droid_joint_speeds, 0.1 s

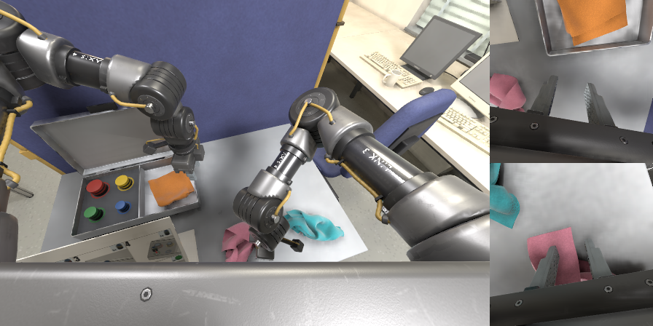R joints 80 -12 -127 128 -69 -30 143, 240 -59 19, 3 -1 -100, -100 9 -3, 39. L joints 102 22 -111 123 -71 0 95, 428 159 171, 0 1 -100, 100 -5 0, 40. Torso joints 787. Base. Head 0 56. Camera 121 0 670, 56 0 -83, 0 -100 0

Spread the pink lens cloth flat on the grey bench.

[-0.05, 0.05, -0.02, -0.03, 0.03, -0.07, -0.07, 0.65, 0.00, 0.00, 0.00, 0.00, 0.00, 0.00, 0.00, 0.63, 0.000, 0.000, 0.000, 0.00, 0.00, 0.00]
